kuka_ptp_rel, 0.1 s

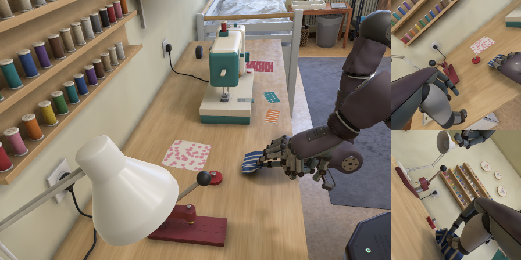R joints -28 71 -12 110 -162 92 149, 669 77 50, 87 -16 -46, 48 34 80, 0, tips 15 26 140, 17 41 141, 7 38 65, -9 37 57, -23 35 52. L joints -37 13 -53 128 -134 -4 117, 568 259 165, 0 0 -100, -100 0 0, 20, tips 15 -16 140, 15 -67 140, 6 -35 80, -9 -32 70, -22 -32 62. Torso joints 462. Camera 677 841 674, 20 -81 -55, -98 -19 -8

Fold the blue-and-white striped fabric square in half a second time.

R: PTP_REL {A1 0.07, A2 -0.53, A3 1.26, A4 1.18, A5 1.33, A6 -0.48, A7 -0.08}
L: GRIP(19.7)
